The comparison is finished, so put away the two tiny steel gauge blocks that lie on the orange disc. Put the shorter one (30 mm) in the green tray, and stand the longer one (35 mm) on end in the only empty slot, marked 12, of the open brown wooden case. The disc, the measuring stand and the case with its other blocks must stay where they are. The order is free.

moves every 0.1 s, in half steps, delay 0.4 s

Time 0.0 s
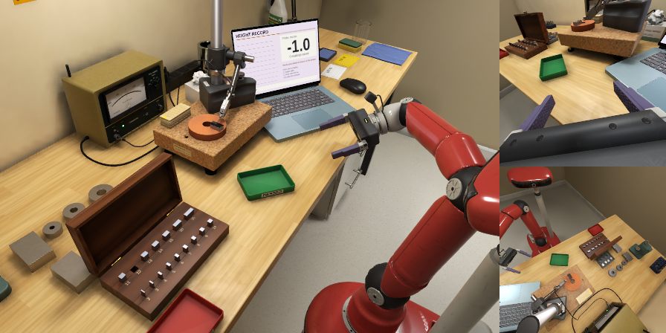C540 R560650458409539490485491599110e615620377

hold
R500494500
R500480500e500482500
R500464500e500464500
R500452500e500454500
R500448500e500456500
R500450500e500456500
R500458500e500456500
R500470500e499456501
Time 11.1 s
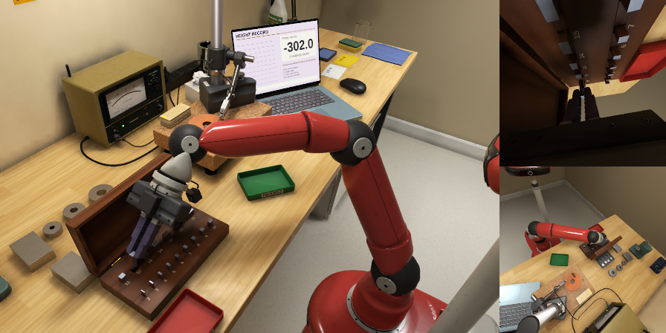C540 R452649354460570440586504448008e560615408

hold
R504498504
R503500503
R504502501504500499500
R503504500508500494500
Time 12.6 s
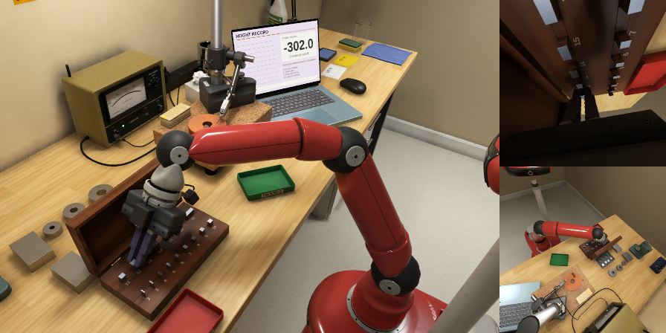C540 R451655354467582453585504448008e555617403

R503500500500500500514
R503500500500500500506
hold
hold
hold
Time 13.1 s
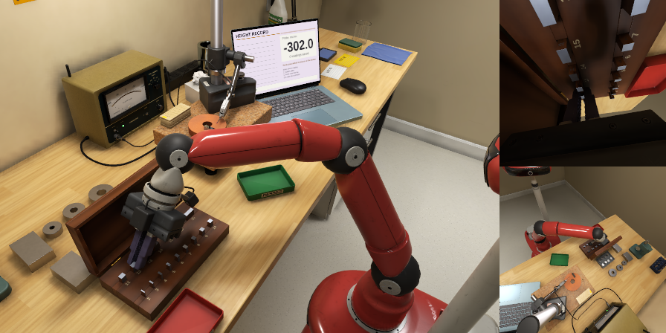C540 R451656354467582453585505448009e555617403

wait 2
R504490504
R508480509
R513470513
R518460518
R540440526504496501500
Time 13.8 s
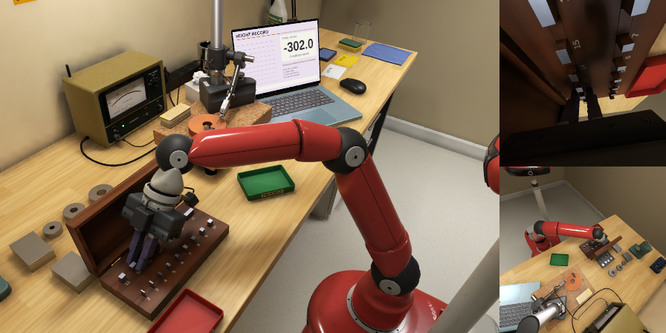C540 R451656353467582453585505448014e555617403

R564428533511490503504
R564440544525480506500
R549466558535472507500
R541480572542466509500
R542482582545466509500
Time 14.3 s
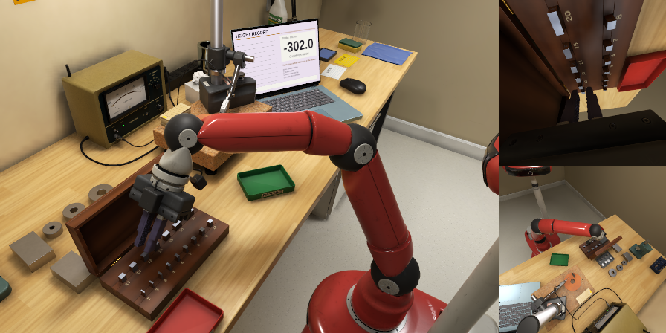C540 R458645358468583454586506450015e559614403

R544484589545466509500
R542484591545466509500
R541484589547464510500
R539482585547466510500
R539482585545466509500
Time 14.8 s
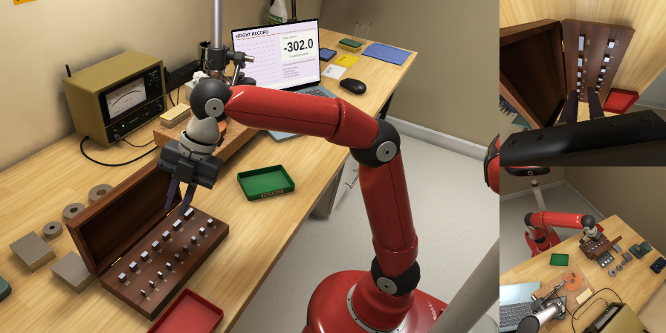C540 R470637376470592476595525480018e569610400

R538482586545466509500
R537482585544466510500
R538480584545466511500
R538478584545466511500
R538478586545466509500
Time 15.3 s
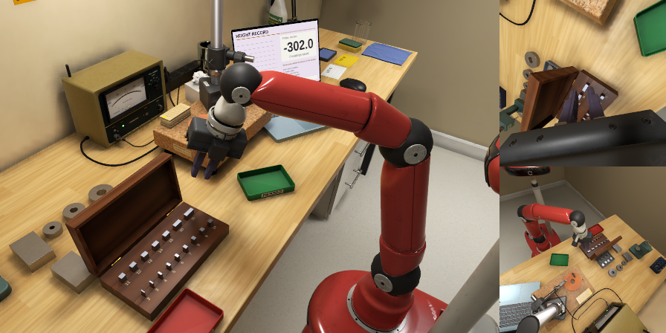C540 R480633399465594505592533522018e582605396

R535478586545466509500
R532480584545466509500
R527484578544468510500
R514492571541470510500
R493506558531476509500e514498514
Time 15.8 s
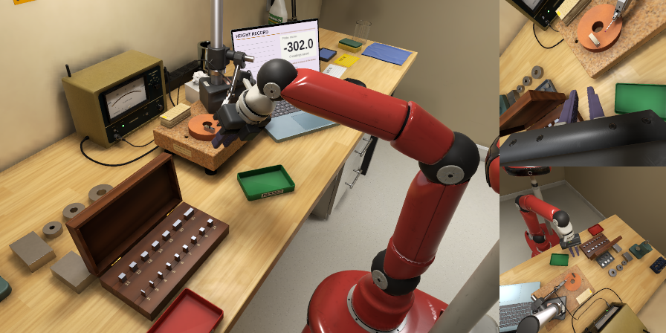C540 R489628421452583528576524561018e596602381

R473518544521484504500e503496540
R469522528513490501500e494496540
R477516517507494501500e493498524
R490506507504498501500e497500511
hold
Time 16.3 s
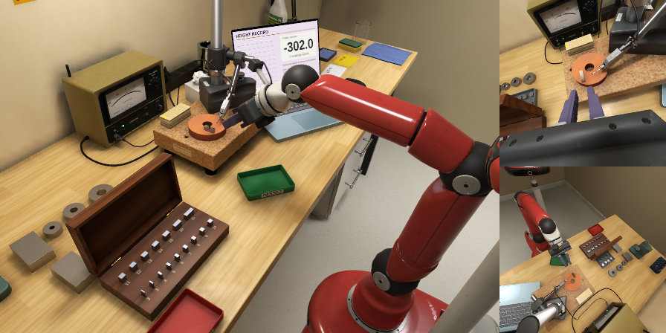C540 R491627439437567539556504583018e604603374

hold
hold
hold
R489510508
R475522517
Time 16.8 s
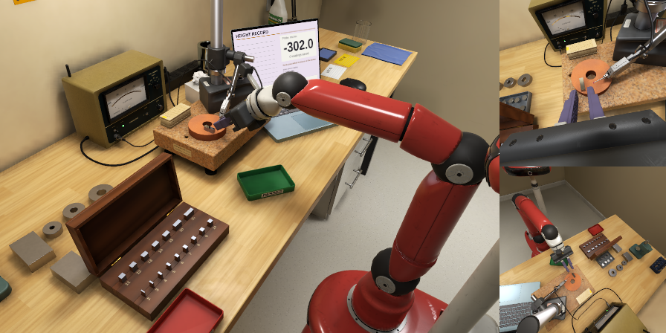C540 R487630442435565540553500585018e602602380

R473528518500498500500
R479522513
R489514508
R494506506
R500502503
hold
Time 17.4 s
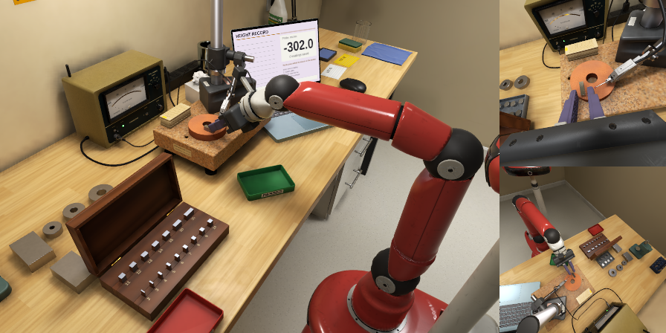C540 R482634444435565540552500585018e599602383

hold
R503498500501500501482
hold
hold
hold
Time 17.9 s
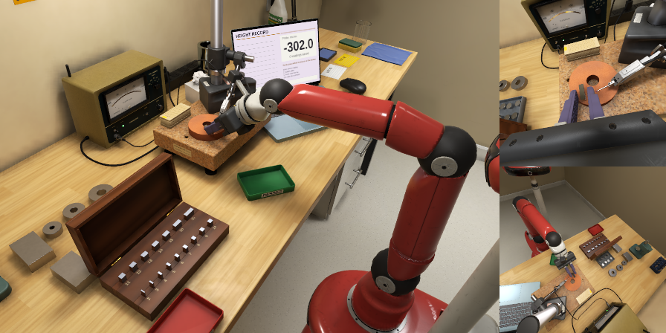C540 R480636446435565540552500585018e597602385

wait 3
R508476497
R518454490
R548454475
R574472461e564502459
R592500454e586506454
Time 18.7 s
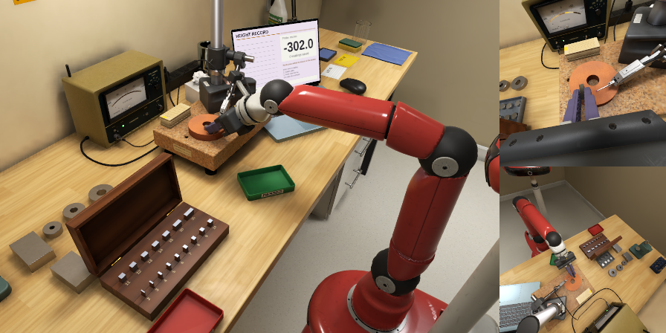C540 R480636446434564540552500585008e597602385

R596526452e593514452
R599540452499502499500e599520461
R598542451e606526476
R591548455e605530492
R578556465e593532506
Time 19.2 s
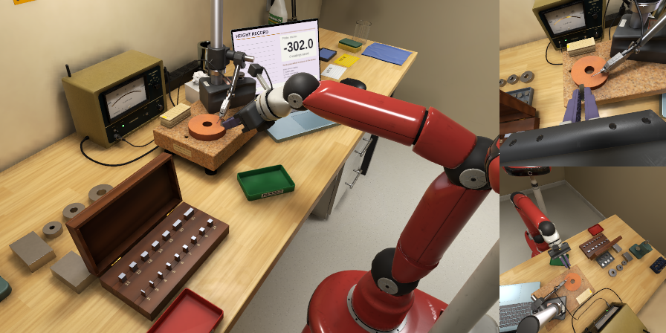C540 R494629438434564540552500586008e610603377

R542560483e557520520
R508558500e520504528
R490546507e499496524
R492530506e496496516
R497514503
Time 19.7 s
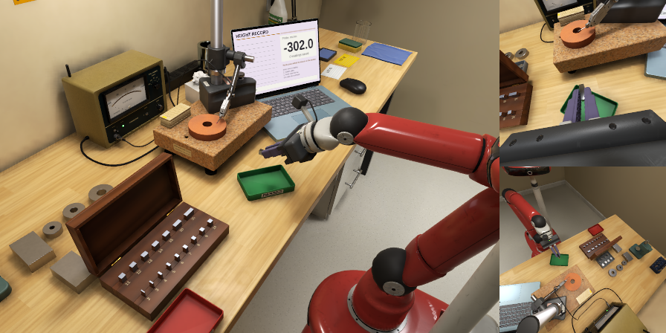C540 R518641426434564540552500585008e637610371

hold
hold
hold
hold
R499500501
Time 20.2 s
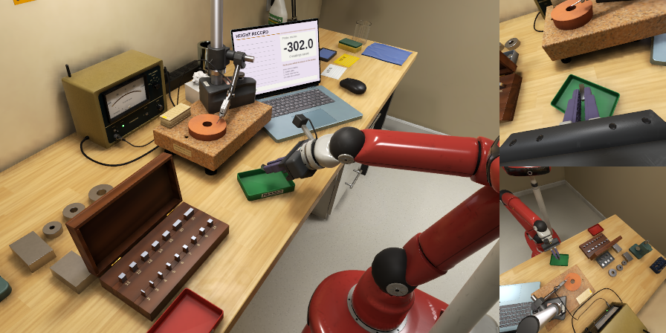C540 R518651426435564540552500585008e639610376

R497500503
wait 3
R499518501499500501500
R497536503
R497542506
R497536506
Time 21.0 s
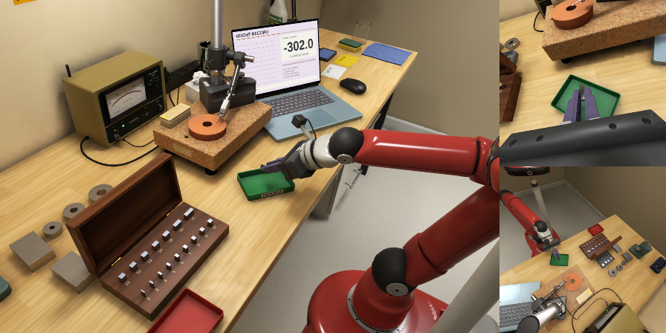C540 R518651426435564540552500585008e639610376

R499526504
R499516501
R500508500
R501506501
hold
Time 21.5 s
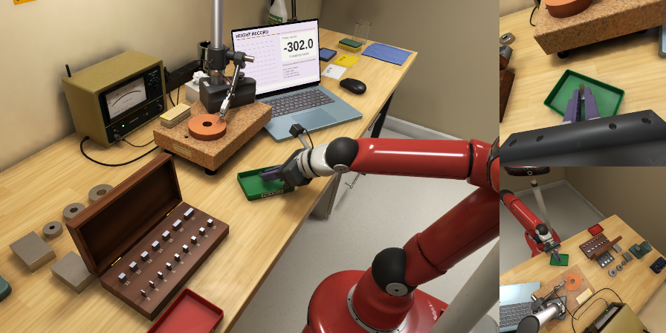C540 R517659427434564540552501585008e637609376

hold
hold
R500498500500500500514
R500498500500500500512
hold
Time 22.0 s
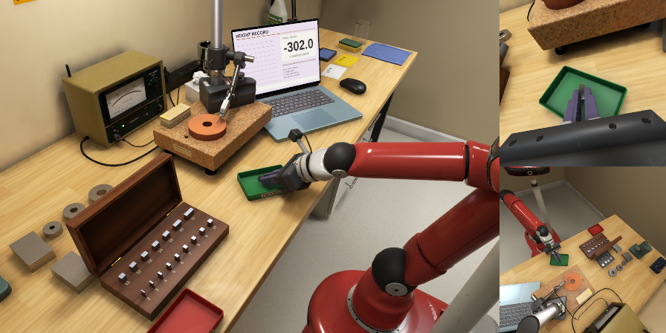C540 R517662427434564540552501585008e636609375

R500500503
R501494501
R504482499
R511466494500500500507
R517450492
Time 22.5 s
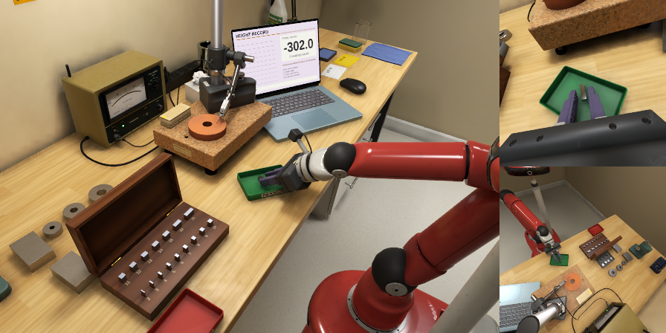C540 R517661427434564540552501585020e636609375

R524434487500500500531
R531422483
R531426483500500500529
R523446486
R513470493
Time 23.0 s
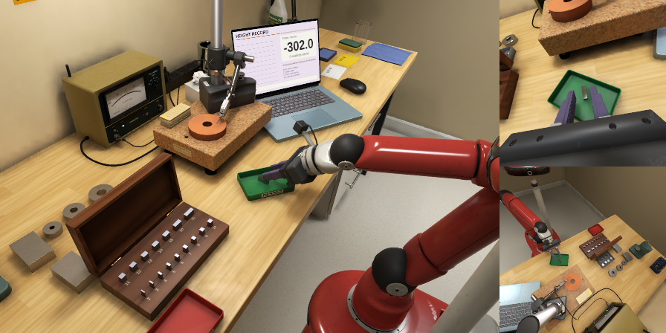C540 R519653425434564540552500585034e640610376

hold
R501496501
hold
hold
hold
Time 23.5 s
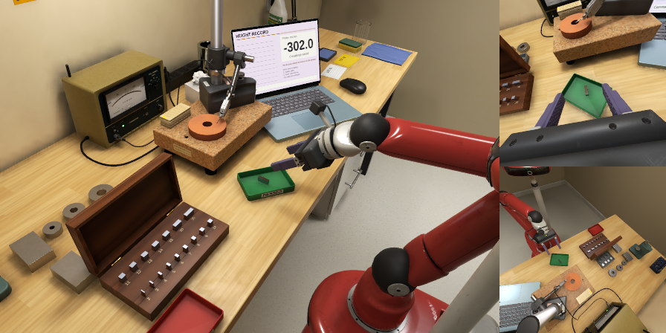C540 R525639422434564540552500585070e647614376

hold
hold
hold
hold
hold
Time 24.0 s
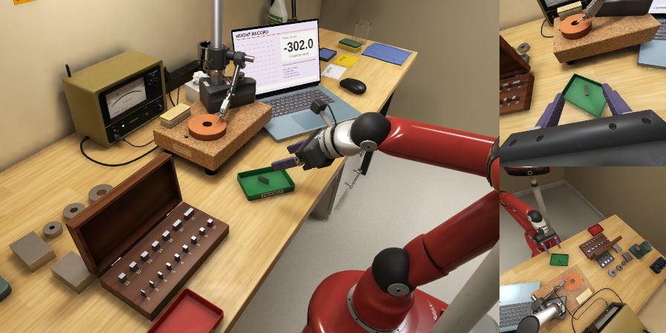C540 R525639422434564540552500585070e647614376

hold
hold
hold
hold
hold
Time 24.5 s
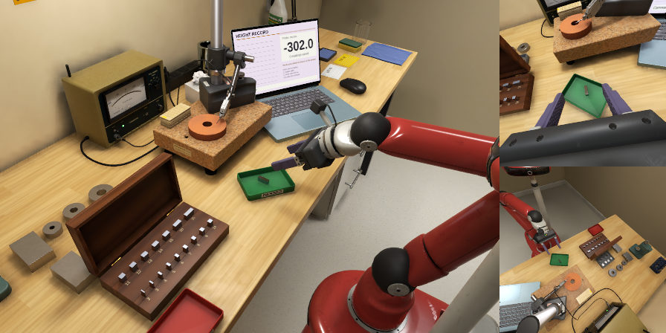C540 R525639422434564540552500585070e647614376

done
